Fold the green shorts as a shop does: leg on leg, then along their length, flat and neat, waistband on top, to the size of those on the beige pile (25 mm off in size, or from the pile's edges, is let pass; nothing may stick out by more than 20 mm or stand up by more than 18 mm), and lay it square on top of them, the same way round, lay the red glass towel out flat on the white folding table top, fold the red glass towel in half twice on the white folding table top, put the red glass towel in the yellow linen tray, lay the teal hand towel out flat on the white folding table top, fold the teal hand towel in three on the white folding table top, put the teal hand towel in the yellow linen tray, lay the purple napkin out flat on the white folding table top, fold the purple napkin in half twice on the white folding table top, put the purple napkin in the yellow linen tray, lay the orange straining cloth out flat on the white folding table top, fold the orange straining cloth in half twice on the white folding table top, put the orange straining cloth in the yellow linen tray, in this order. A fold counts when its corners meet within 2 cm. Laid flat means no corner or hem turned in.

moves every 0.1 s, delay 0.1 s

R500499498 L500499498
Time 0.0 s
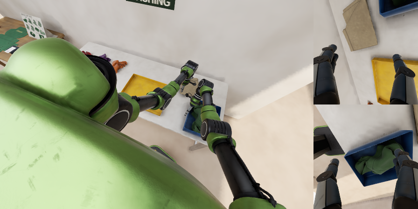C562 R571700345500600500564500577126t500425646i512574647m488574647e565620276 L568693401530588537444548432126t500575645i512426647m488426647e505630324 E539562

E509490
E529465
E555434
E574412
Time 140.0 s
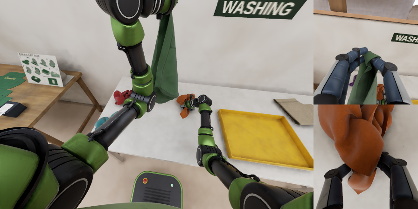C552 R565694389505593537599500486028t500477645i512521647m488523646e564648280 L505519377513514598599500487000t500506646i512496647m488497647e484597331 E508552

Rt500505500i500494500m500496500
Rt500505500i500494500m500496500
Rt500505500i500494499m500496500
Rt500505500i500494499m500495500
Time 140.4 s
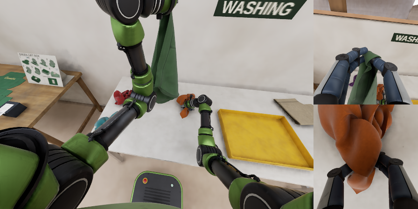C552 R565694389505593537599500486017t500483646i512515647m488519646e564648280 L505519377513514598599500487000t500506646i512496647m488497647e484597331 E508552

Rt500505500i500494500
Rt500505500i500495500m500495500
Rt500505500i500495500m500495500
Rt500506500i500494500m500495500
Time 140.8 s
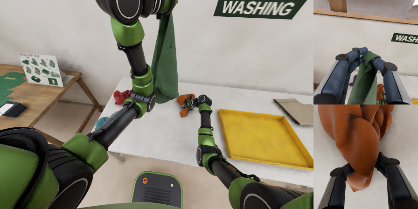C552 R565694389505593537599500486008t500488646i512510647m488515647e564648280 L505519377513514598599500487000t500506646i512496647m488497647e484597331 E508552

Rt500506500i500494500m500495500
Rt500507499i500493499m500495500
Rt500507499i500493499m500494500
Rt500507499m500494500
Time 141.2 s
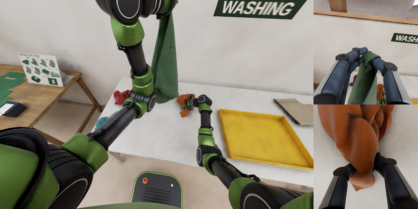C552 R565694389505593537599500486000t500492647i512506648m488510647e564648280 L505519377513514598599500487000t500506646i512496647m488497647e484597331 E508552

Rt500503499i500497499m500494500
Rm500493499
Rm500492499
Rt500515493i500488495m500490495
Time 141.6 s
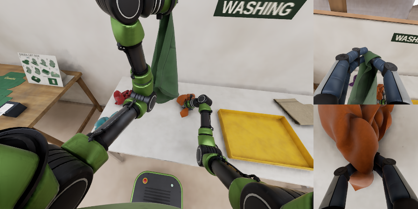C552 R565694389505593537599500486000t500491647i512506648m488507648e564648281 L505519377513514598599500487000t500506646i512496647m488497647e484597331 E508552

Rt500524487i500481490m500484491
Rt500531481i500476486m500479487
Rt500526486i500479490m500483491
Rt500519491i500484493m500489495
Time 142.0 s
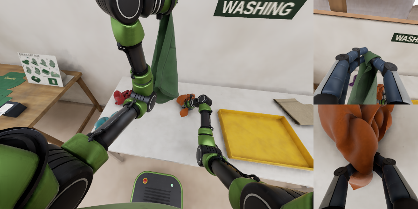C552 R565694389505593537599500486000t500493646i512505648m488504646e564648281 L505519377513514598599500487000t500506646i512496647m488497647e484597331 E508552

R500499499
R501495501
R503489505
R506482510
R508477515
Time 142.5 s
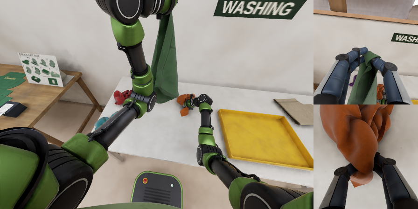C552 R565692390505593537599500486000t500493647i512506648m488504646e564648281 L505519377513514598599500487000t500506646i512496647m488497647e484597331 E508552

R510479519502499499500
R512483522505499499500
R514490525508500499500
R516493526510500499500
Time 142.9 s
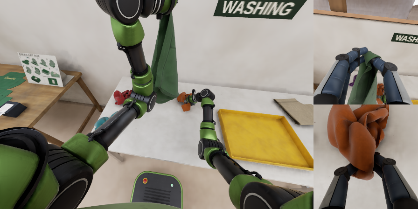C552 R569686397506591540599500487000t500493647i512506648m488504646e566644287 L505519377513514598599500487000t500506646i512496647m488497647e484597331 E508552

R516496527511500498500
R516497527512500498500
R515498527512500498500
R516497527511500498500t500520489i500483492m500488494
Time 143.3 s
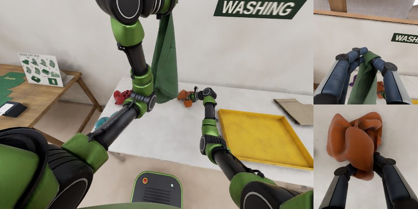C552 R575685407507585551599500486000t500493647i512506648m488504646e568641291 L505519377513514598599500487000t500506646i512496647m488497647e484597331 E508552

R516498527511500498500
R516498528511500498500t500519491i500484493m500489495
R515500528512500498500t500520490i500483492m500488494
R515500527512500498500t500523487i500480490m500486492
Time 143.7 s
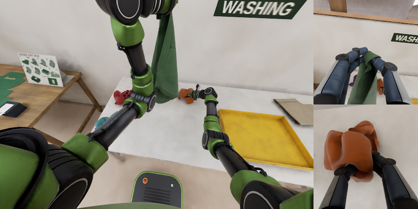C552 R581684418509578562599500487000t500493647i512506648m488504646e571636296 L505519377513514598599500487000t500506646i512496647m488497647e484597331 E508552

R514505526511500499500t500526485i500478489m500483491
R514509524509500499500t500529482i500476487m500481490
R511511520507500499500t500531480i500473485m500479488
R509509513505500499500t500533477i500471483m500477487
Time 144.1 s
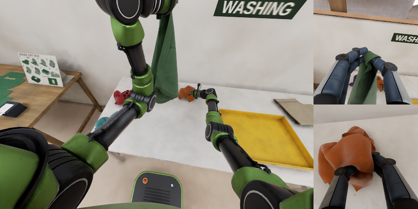C552 R586687428510569571599500487000t500494646i512506648m488503646e575628303 L505519377513514598599500487000t500506646i512496647m488497647e484597331 E508552

R505505506503500499500m500478487
hold
Rt500528482i500475487m500483490
Rt500523487i500480490m500487493
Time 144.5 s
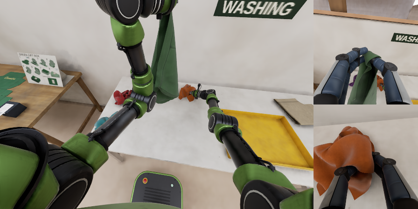C552 R588689431510567574599499487000t500494646i512505648m488502645e577619310 L505519377513514598599500487000t500506646i512496647m488497647e484597330 E508552

Rt500518491i500484493m500491496
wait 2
R498497496
R497496496
hold
